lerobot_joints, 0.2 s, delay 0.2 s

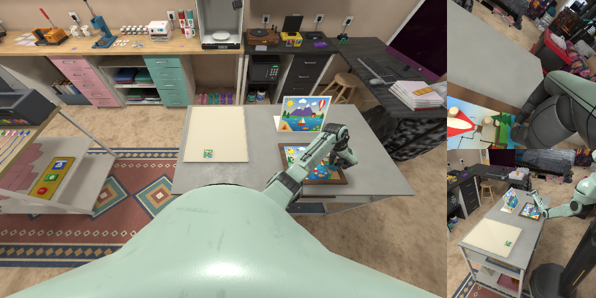R joints 48 40 64 -35 -85 57, 467 -609 51, -5 -1 -100, -32 -95 3, 0, tips 20 42 148, 22 67 150, 8 54 76, -14 51 67. Torso joints 606. Base. Head 0 57. Camera 100 -19 774, 54 1 -84, 0 -100 -1
{"j1.pos": 48.2, "j2.pos": 40.1, "j3.pos": 63.9, "j4.pos": -34.9, "j5.pos": -85.1, "j6.pos": 57.0, "grip.pos": 0, "thumb_x.pos": 19.6, "thumb_y.pos": 42.3, "thumb_z.pos": 148.2, "index_x.pos": 21.7, "index_y.pos": 67.2, "index_z.pos": 150.3, "middle_x.pos": 8.0, "middle_y.pos": 54.4, "middle_z.pos": 75.8, "ring_x.pos": -13.5, "ring_y.pos": 51.3, "ring_z.pos": 66.9, "t1.pos": 606.3, "forward.pos": 0.0, "left.pos": 0.0, "turn_left.pos": 0.0, "pan.pos": 0.0, "tilt.pos": 57.3}

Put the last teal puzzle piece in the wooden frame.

{"j1.pos": 48.2, "j2.pos": 40.1, "j3.pos": 63.6, "j4.pos": -34.9, "j5.pos": -84.8, "j6.pos": 57.2, "grip.pos": 0, "thumb_x.pos": 20.4, "thumb_y.pos": 52.3, "thumb_z.pos": 145.2, "index_x.pos": 23.3, "index_y.pos": 56.3, "index_z.pos": 146.7, "middle_x.pos": 8.0, "middle_y.pos": 54.0, "middle_z.pos": 76.0, "ring_x.pos": -13.5, "ring_y.pos": 51.3, "ring_z.pos": 66.8, "t1.pos": 606.3, "forward.pos": -0.1, "left.pos": 0.1, "turn_left.pos": 0.0, "pan.pos": -0.1, "tilt.pos": 57.3}
